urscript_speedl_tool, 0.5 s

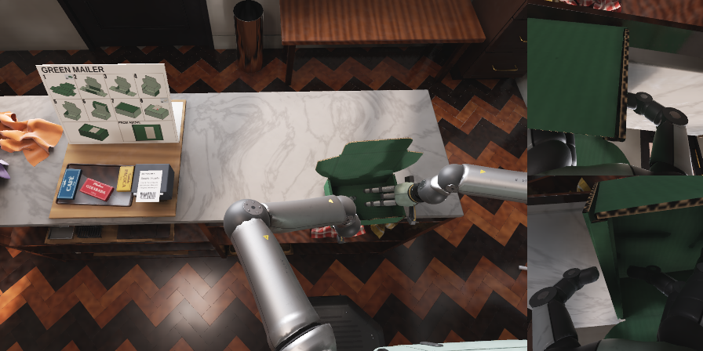R 467 1055 379, -7 96 26, -100 -5 -6, 33, tips 0 -29 130, 23 103 129, 0 22 130, -23 103 129. L 241 1067 348, 2 87 50, -100 5 -6, 4, tips 0 12 128, 23 -79 144, 0 -9 130, -23 -87 141. Base. Camera 1940, 1 92 40, 100 -1 0

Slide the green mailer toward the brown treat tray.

speedl(in_tool([0.002, 0.000, 0.004, 0.00, 0.00, 0.00]), a=5) # right
rq_move(223) # right
set_thumb([0.000, 0.009, -0.001]) # right
set_index([0.000, 0.000, 0.000]) # right
set_middle([0.000, -0.015, 0.000]) # right
set_ring([0.000, 0.000, 0.000]) # right
speedl(in_tool([0.000, 0.000, 0.000, 0.00, 0.00, 0.00]), a=5) # left
rq_move(255) # left
set_thumb([0.000, 0.000, 0.000]) # left
set_index([0.000, 0.000, 0.000]) # left
set_middle([0.000, 0.000, 0.000]) # left
set_ring([0.000, 0.000, 0.000]) # left
set_base([0.000, 0.000, 0.000])
